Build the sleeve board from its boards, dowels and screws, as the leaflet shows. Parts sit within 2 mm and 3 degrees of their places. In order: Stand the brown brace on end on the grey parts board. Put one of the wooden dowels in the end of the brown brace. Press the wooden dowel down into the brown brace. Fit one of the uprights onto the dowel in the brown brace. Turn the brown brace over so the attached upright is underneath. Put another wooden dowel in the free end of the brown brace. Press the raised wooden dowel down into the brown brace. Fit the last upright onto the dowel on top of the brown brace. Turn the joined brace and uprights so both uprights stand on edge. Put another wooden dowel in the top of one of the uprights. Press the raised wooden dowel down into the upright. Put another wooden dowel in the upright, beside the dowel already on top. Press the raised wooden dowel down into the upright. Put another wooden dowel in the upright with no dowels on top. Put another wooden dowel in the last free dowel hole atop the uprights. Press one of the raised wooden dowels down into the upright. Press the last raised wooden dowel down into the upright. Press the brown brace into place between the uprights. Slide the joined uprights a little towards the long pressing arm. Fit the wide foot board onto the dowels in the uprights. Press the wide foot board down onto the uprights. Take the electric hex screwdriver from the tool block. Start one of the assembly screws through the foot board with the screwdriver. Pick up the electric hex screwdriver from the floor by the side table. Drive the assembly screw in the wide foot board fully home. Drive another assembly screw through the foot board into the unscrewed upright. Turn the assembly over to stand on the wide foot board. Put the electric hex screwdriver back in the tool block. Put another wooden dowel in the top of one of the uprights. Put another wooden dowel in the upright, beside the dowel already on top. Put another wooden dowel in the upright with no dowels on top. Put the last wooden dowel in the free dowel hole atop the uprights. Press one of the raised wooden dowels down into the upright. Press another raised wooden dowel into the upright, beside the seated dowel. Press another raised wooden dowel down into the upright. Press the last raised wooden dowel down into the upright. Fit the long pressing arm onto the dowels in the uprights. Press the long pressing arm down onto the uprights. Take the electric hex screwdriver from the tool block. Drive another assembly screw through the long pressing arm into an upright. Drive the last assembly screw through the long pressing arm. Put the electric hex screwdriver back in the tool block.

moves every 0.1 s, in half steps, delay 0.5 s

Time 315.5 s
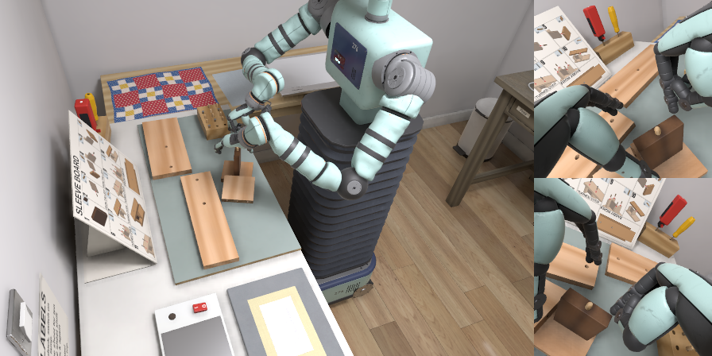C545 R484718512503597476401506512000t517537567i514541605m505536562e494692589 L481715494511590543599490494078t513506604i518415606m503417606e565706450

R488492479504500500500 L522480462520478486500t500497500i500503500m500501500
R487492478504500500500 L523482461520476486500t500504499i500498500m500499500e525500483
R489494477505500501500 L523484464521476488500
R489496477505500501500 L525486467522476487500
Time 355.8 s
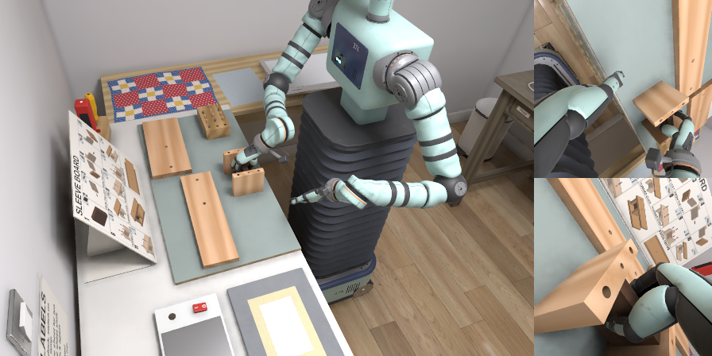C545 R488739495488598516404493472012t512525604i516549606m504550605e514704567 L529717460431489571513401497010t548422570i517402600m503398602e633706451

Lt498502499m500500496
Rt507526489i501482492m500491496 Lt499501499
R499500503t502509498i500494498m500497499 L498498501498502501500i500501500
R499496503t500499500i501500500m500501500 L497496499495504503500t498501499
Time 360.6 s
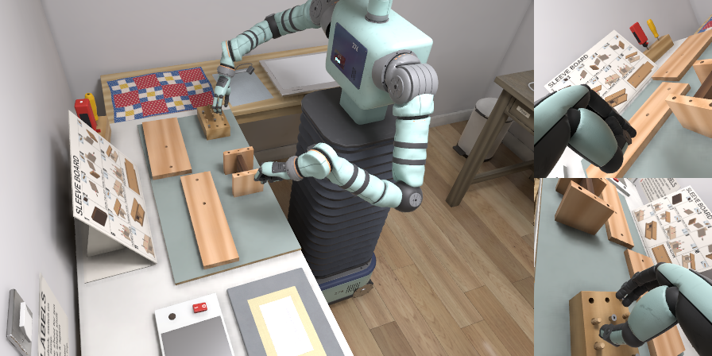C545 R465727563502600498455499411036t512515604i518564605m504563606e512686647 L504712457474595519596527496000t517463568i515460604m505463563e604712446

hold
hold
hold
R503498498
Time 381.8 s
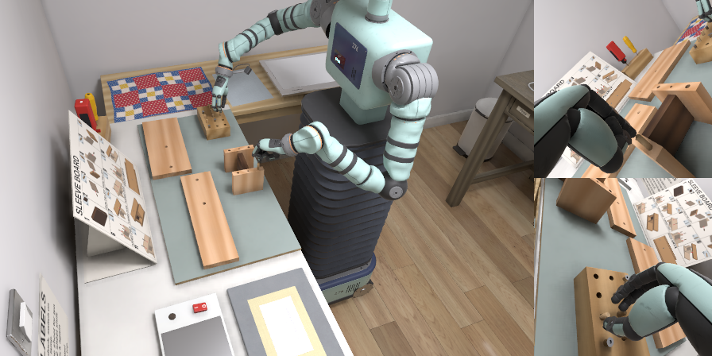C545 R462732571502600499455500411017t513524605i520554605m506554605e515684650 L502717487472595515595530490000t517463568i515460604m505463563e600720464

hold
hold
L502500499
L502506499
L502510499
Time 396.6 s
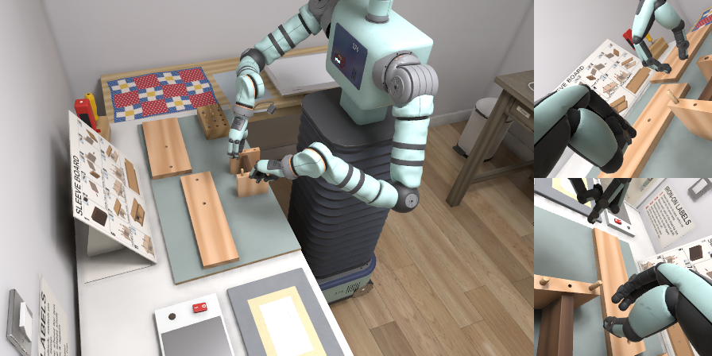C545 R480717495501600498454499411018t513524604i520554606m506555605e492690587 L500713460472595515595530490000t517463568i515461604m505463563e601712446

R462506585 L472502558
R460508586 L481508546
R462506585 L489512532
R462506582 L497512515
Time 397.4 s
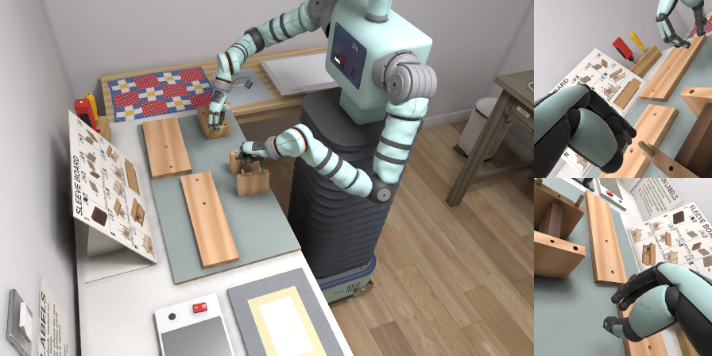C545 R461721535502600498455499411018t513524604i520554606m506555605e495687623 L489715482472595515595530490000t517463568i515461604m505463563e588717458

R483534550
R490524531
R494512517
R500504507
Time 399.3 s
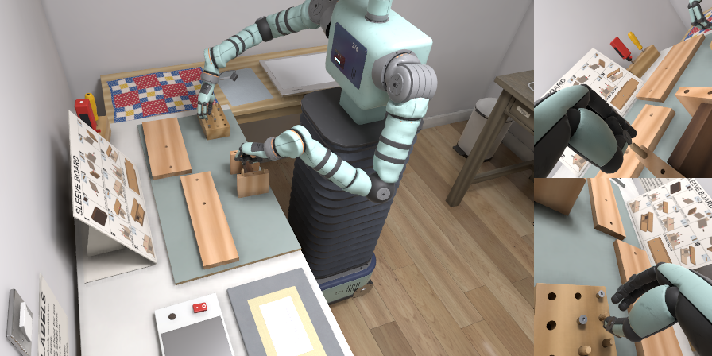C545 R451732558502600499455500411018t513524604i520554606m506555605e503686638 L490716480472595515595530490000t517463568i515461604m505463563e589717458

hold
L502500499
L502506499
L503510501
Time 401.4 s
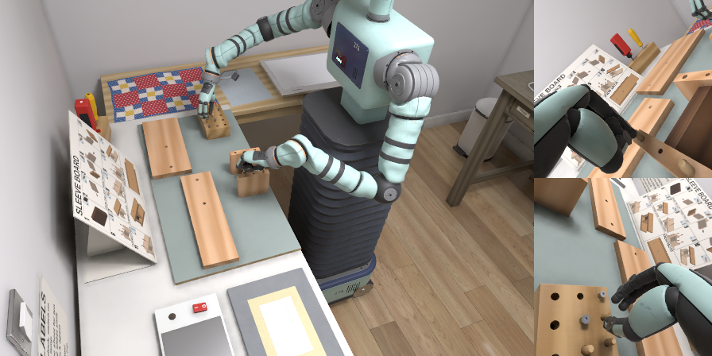C545 R452732558502600498455499411018t513524604i520554606m506555605e503686638 L490722478470594515594531490000t517463568i515462604m505463563e593717458

L494530497i498491503
L494530497i499493502
hold
Li499493502
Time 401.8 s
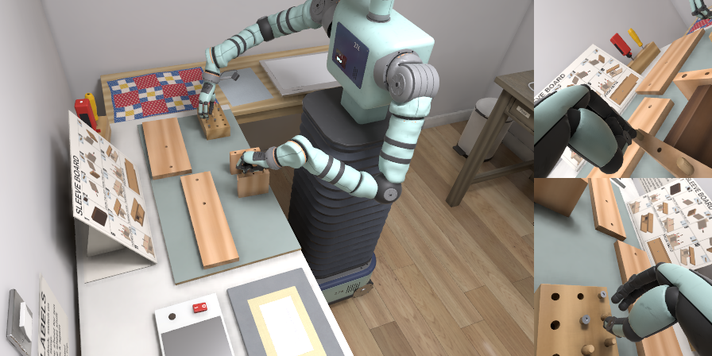C545 R452731559501600498455499411018t513524604i520554606m506555605e503686638 L490722478470594515594532490000t517463568i515462604m505463563e593717458

L492532498
Li498493502
hold
hold
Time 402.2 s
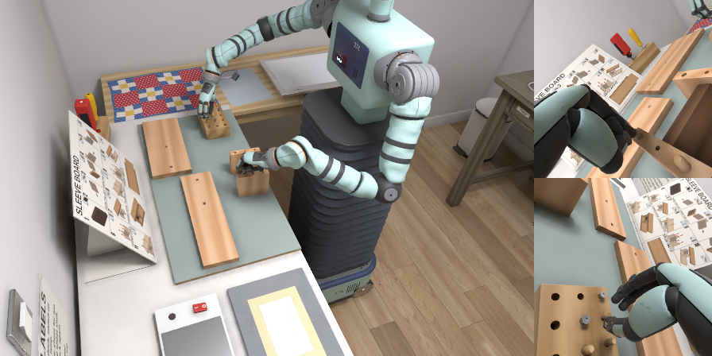C545 R452731559501600498455499411018t513524604i520554606m506555605e503686638 L490722478470594516594532490000t517463568i515460604m505463563e593717458

Li499496501
hold
Li500501499
Li501507498
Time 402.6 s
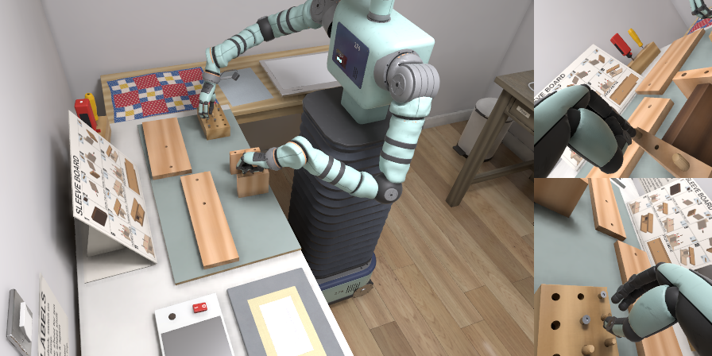C545 R452731559501600498455499411018t513524604i520554606m506555605e503686638 L490722478470594516594532490000t517463568i514458605m505463563e593717458

Li502514498
Li503522496
Li504526496
Li504528495
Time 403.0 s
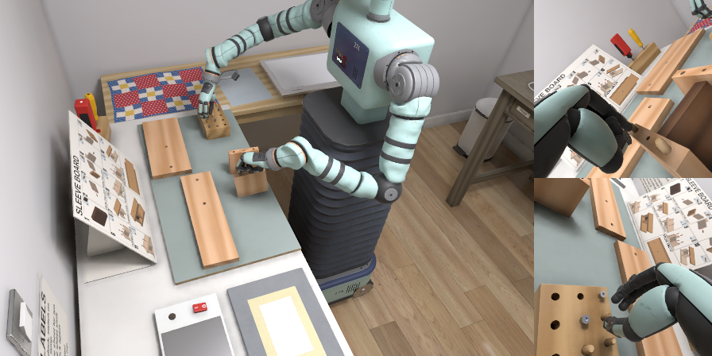C545 R452732559502600498455499411018t513524604i520554606m506555605e503686638 L490723478469594515594533490000t517463568i512444608m505463563e593718458

Li505530494
Li505531492
Li505530491
Li503529491
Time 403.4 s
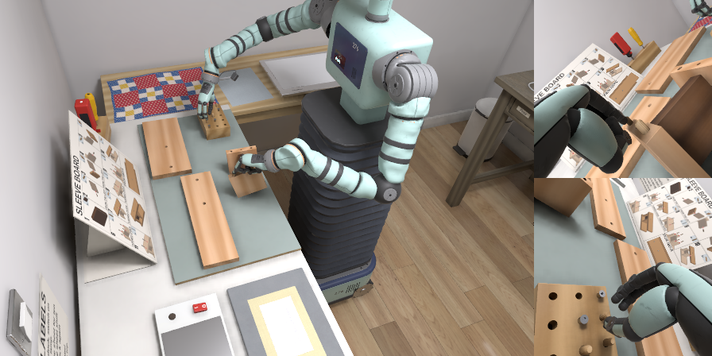C545 R451732558502600498455499411018t513524604i520554606m506555605e503686638 L489724478469594515594533490001t517463568i511436608m505463563e593718458

Li505528490
Li505526489
hold
Li500502499
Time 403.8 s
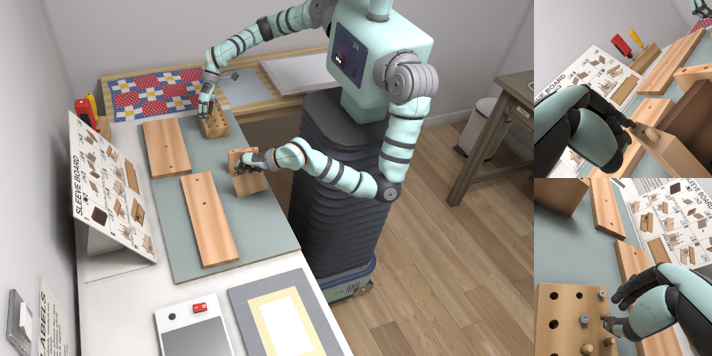C545 R451732559502600498455499411018t513524604i520554606m506555605e503686638 L489723478468594515594533490000t517463568i513444608m505463563e593718458

Li500499501
Li499495504
Li499497502
Li498493504
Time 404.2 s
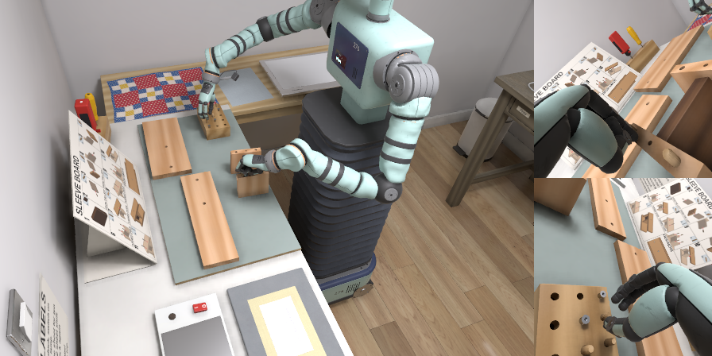C545 R451732558502600499455500411018t513524604i520554606m506555605e503686638 L489725478471594515595531490000t517463567i517472598m505463563e593718458

Li499496502
Li499494503
hold
Li498491504
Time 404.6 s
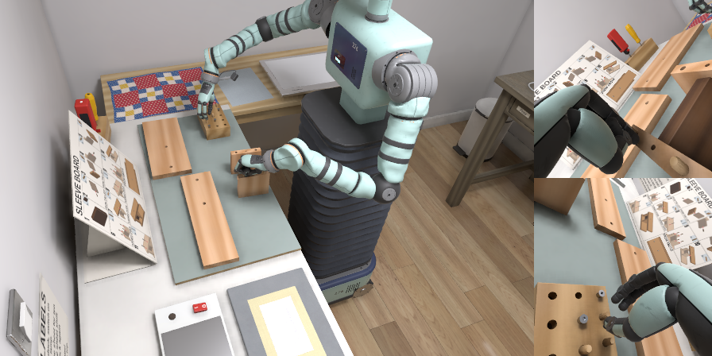C545 R451732558502600498455499411018t513524604i520554606m506555605e503686638 L489725478472595515595530490000t517464568i517471599m505463563e593718458

Li498490504
Li497488505
Li497486506
Li496483506
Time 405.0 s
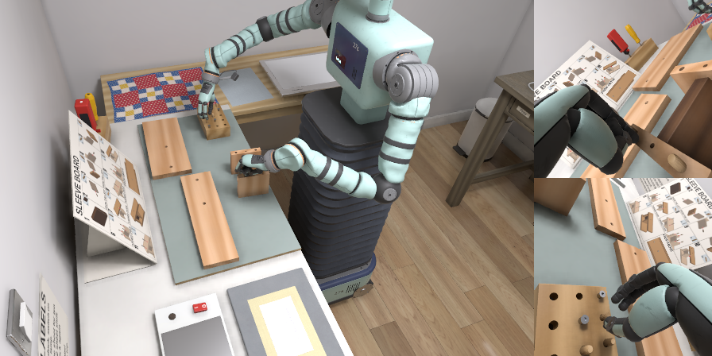C545 R451732558502600498455499411018t513524604i520554606m506555605e503686638 L490725478472595515595530490000t517464568i516470600m505463563e593718458

Li496483506
hold
Li498488503
Li498488502
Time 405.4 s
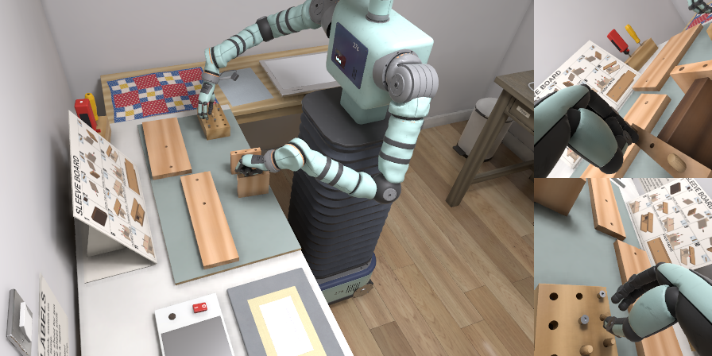C545 R451732558502600498455499411018t513524604i520554606m506555605e503686638 L490725478472595515595530490000t517463568i516469600m505463563e593718458

hold
hold
L499510498
L502510499i499494501
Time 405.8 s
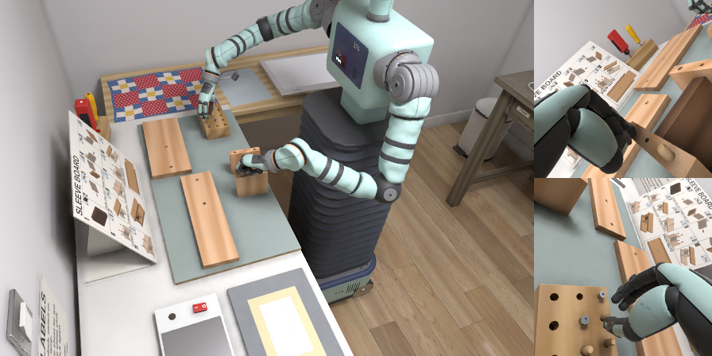C545 R451732558502600498455499411018t513524604i520554606m506555605e503686638 L490725478471595515595530490000t517463568i514460604m505463563e593718458

L503510501i499495501
L503510501i499496501
R499500498 L504510500
R499502498 L504510500i499497500
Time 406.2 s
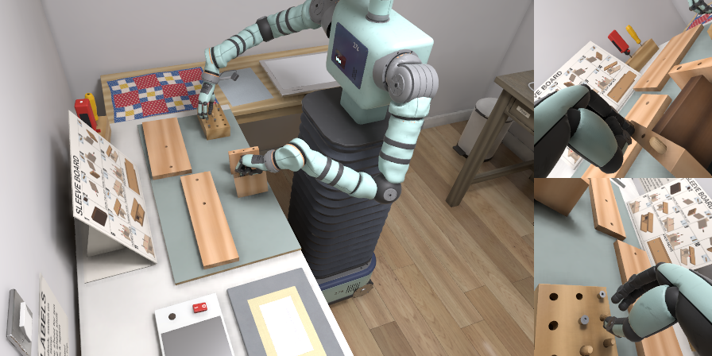C545 R451732558502600498455499411018t513524604i520554606m506555605e503686638 L490725478471595515595531490000t517463568i514456606m505463563e593718458

R499508498 L503510501i499500500
R498512497 Li500502499
R498512497 Li501506499
R499512498 Li500504499
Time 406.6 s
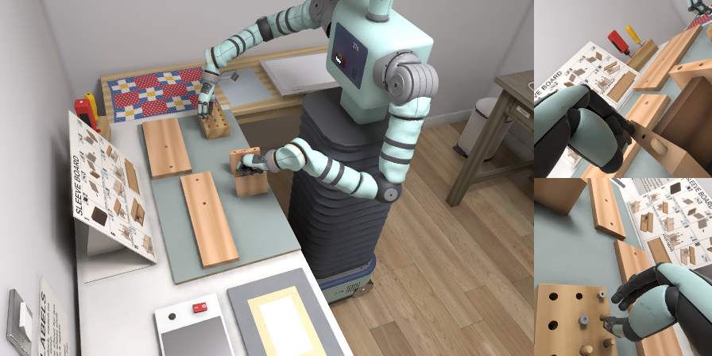C545 R451732558502600498455499411018t513524604i520554606m506555605e503686638 L491725478471595515595531490000t517463568i513454606m505463563e594718458

R499512498 L500512500i501506498
R501512497 Li500503499
R502508499 Li500501500
R499504498 Li500501500
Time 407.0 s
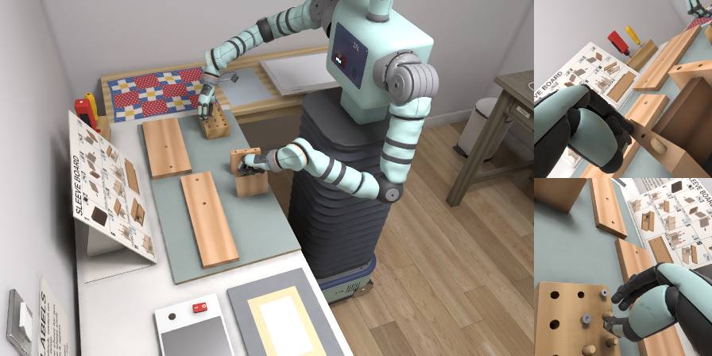C545 R451734558502600499454499411018t513524604i520554606m506555605e504687637 L491725479471594515595531490000t517463568i513454606m505463563e595718458

L498510501
Li500499500
R500498500
hold
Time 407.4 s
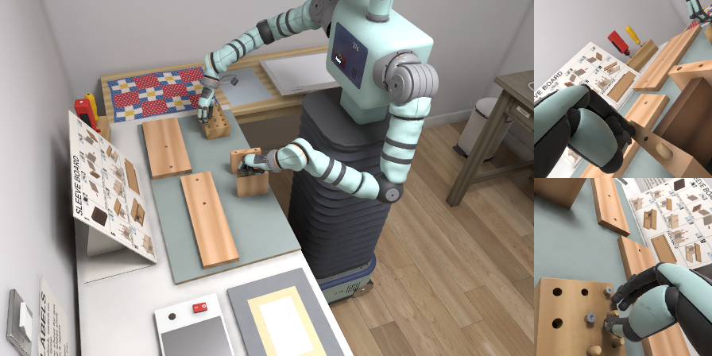C545 R451737558502600498455499411018t513524604i520554606m506555605e504688636 L491725478471594515595531490000t517463568i514459605m505463563e595718458

Li500498500
Li499496501
hold
R498498501
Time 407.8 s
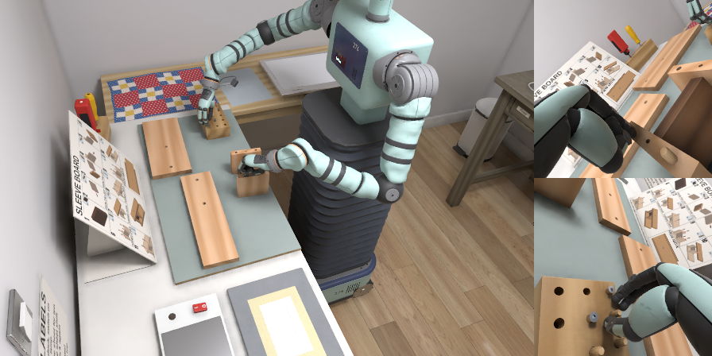C545 R451737558502600499455499411018t513524604i520554606m506555605e504688636 L491725478471595515595530490000t517463567i515461604m505463563e595718458

Li499495501
Li499497501
hold
hold
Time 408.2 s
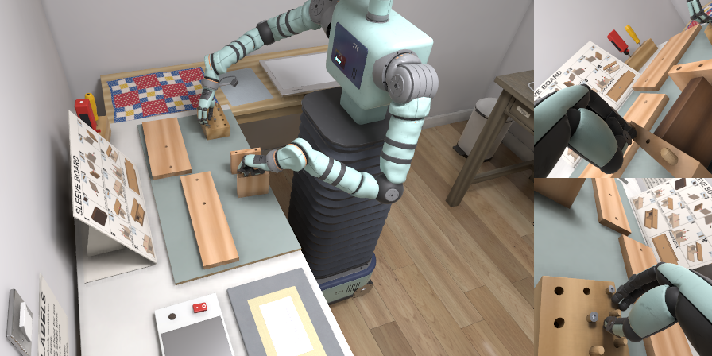C545 R451737558502600499455499411018t513524604i520554606m506555605e504688636 L491725478471595515595530490000t517463568i515462604m505463563e595718458

R502500499i500498500m500498500 Li499495501
Rt500503501i500494500m500495500
Rm500494500
Rt500504501i500494500m500494500
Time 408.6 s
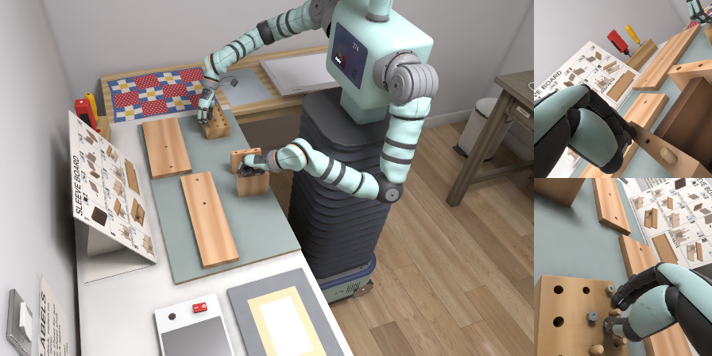C545 R451737558502600499455499411018t513524604i520554606m506555605e504688636 L491725478471595515595530490000t517463568i515461604m505463563e595718458

Rt500506500i500494500m500494500 Li499495502
Rt500507500i500494500m500494500
Rt500507499i500494499m500494499 Li499494502
Rt500504499i500497499m499498499
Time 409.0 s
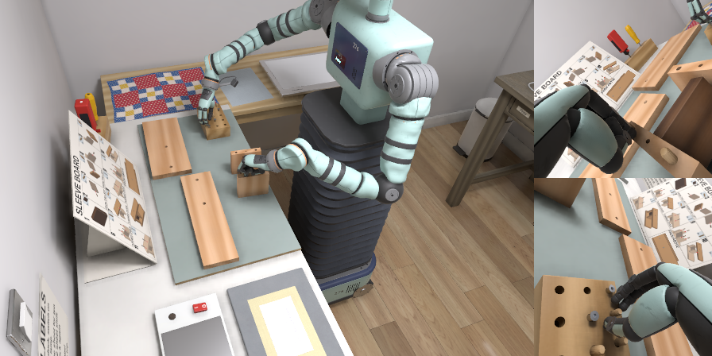C545 R451738558502600499455499411014t513525605i520551606m506552606e504688636 L491725478471595515595530490000t517463568i515461604m505463563e595718458

Rt500507497i499497498m499497497
Rt500508497m499496498
Rt500509497i499498499m500495498
Rt499507498
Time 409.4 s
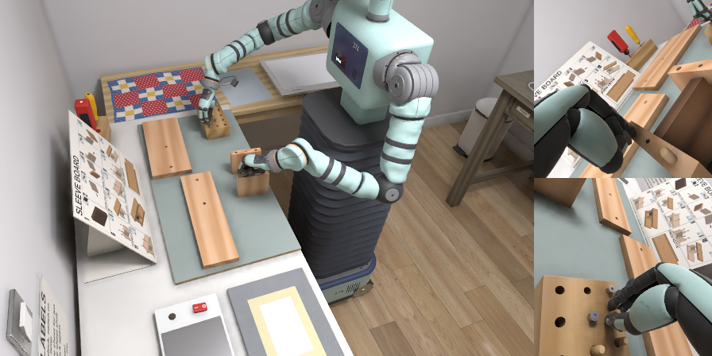C545 R451737558502600499455499411002t513530606i520544606m506545606e504688636 L491725478471595515595531490000t517463568i514460605m505463563e595718458

R499494498t499505499m500496498 Li499496501
R499488498
R500482500i500499500
R500478500m499495498
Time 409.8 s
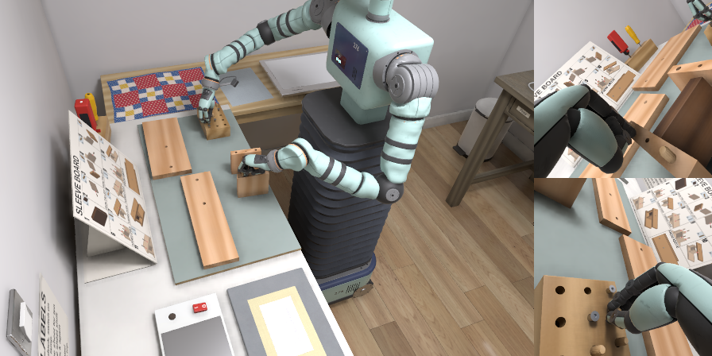C545 R451738558502600499455499411000t514532604i520542605m505546606e504688636 L492725478471595515595531490000t517463568i514460605m505463563e595718458

R497474499 Li499495501
R500470496
R508464479 Li499494502
R521458460 Li498492502
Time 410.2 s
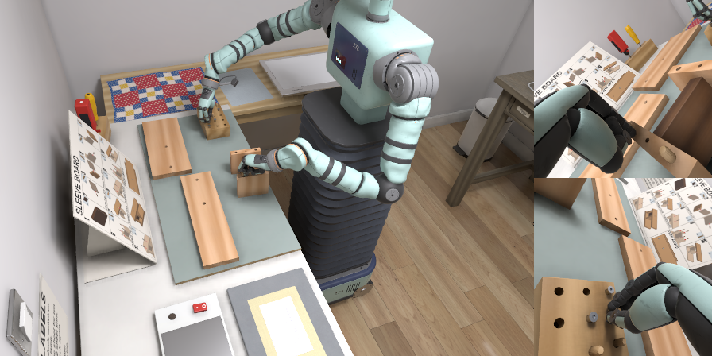C545 R451736558502600499455499411000t513532605i519542605m506545606e504687637 L491725479471595515595531490000t517463568i514459605m505463563e595718458

R529460446t499506498 Li499498501
R533466437e482508466 Li499497501
R534468431t499507497i499498499m500495497 Li500499500
R537468429 Li500499500
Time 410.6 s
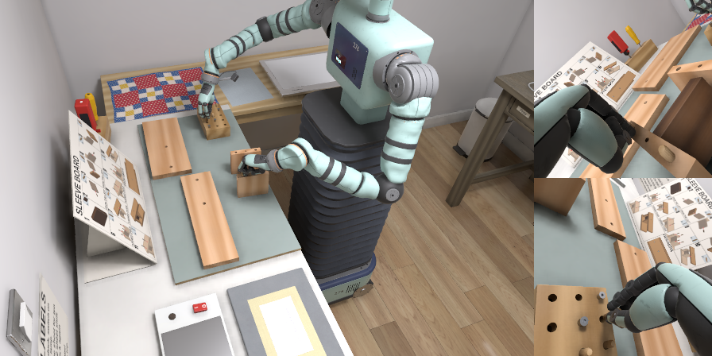C545 R452730557502600499455499411000t514532605i520542605m505545606e502685637 L491725479471595515595531490000t517463568i514459604m505463563e595718458

R538470431
R538474431 Li500501500
R539484433 Li499500500
R539496433 Li500501500
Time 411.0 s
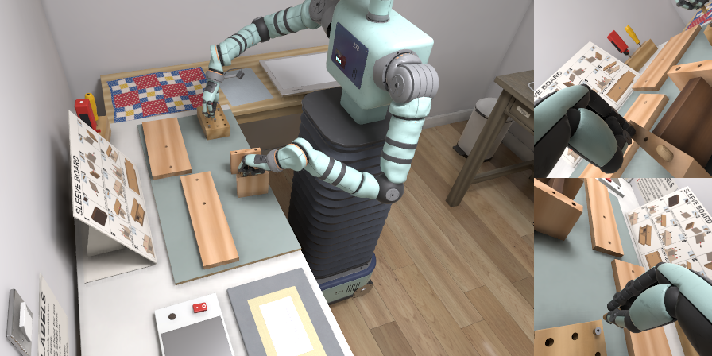C545 R459721543502600499454500411000t514532605i520542605m505545606e498685630 L491725479471595515595531490000t517463568i514458605m505463563e595718459

R543500431t498506498i500499500m499496498 Li499498500
R546502432t498505499 Li499497501
R539508433e504524435
R531514438m500495498
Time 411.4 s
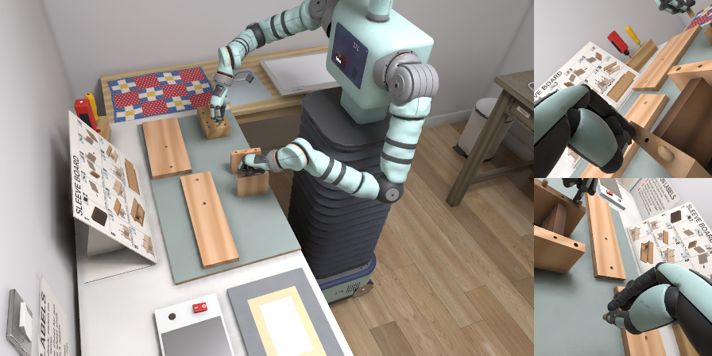C545 R468716528502600499454500411000t513532604i519542605m506545605e493686618 L491725479471595515595531490000t517463568i515461604m505463563e595718459

R520516456t499506498 Li499496501
R510514473t499507498
R505506488i500498499
R501500497 Li499495501
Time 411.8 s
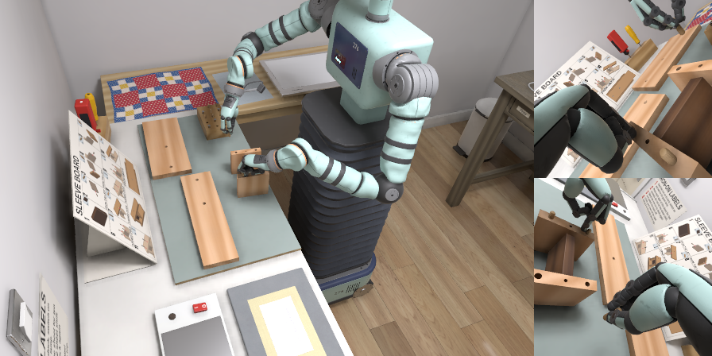C545 R477717514502600499454500411000t513532604i520542605m505545605e492690604 L491725479471595515595530490000t517463567i515461604m505463563e595718459

Li499496501
hold
hold
hold
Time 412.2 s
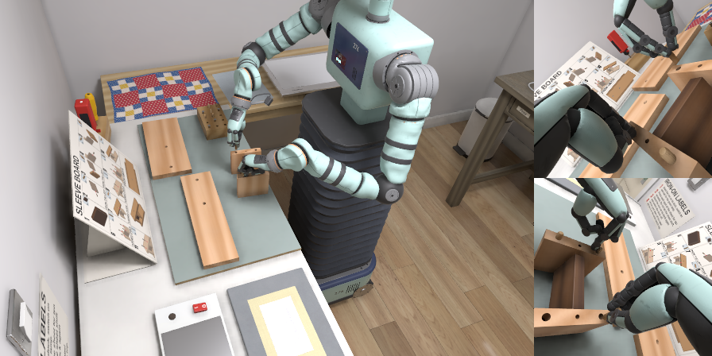C545 R481721505502600499455500411000t513532605i520542605m505545606e493693597 L491725479471595515595530490000t517463567i515461604m505463563e595718459

hold
R498498501
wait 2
R498502501
R499504503
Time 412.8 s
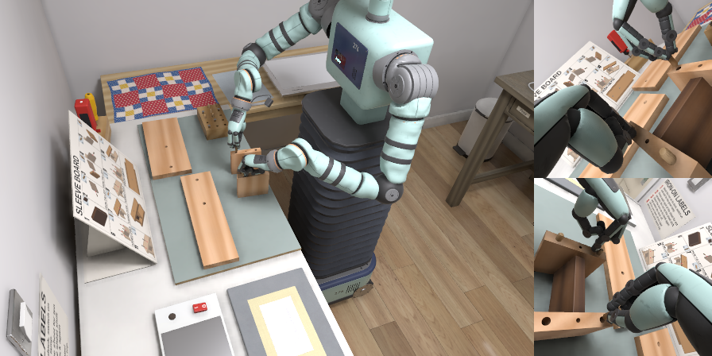C545 R481721505502600499455500411000t513533605i520542605m505545606e493693597 L491725479471595515595530490000t517463568i515461604m505463563e595718459

R499504503
R498504501
R498506501 Li499495502
R500506500
R500506500 Li499494502
R498506501
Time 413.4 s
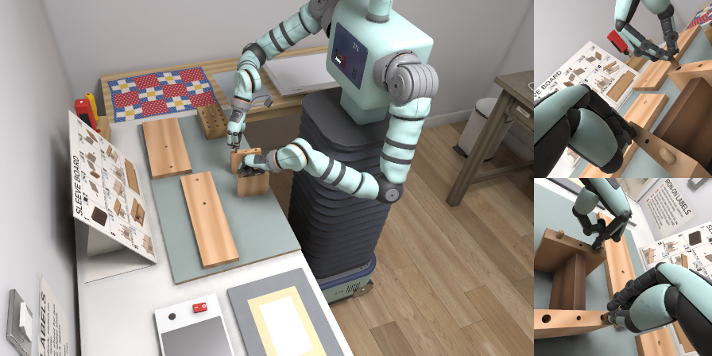C545 R481722506502600499455499411000t513533605i520542605m505545606e494693598 L491725479471595515595530490000t517463568i515461604m505463563e595718459

hold
hold
Rt499505498i499500500m500496498
Rt500502499i499500500m500499499
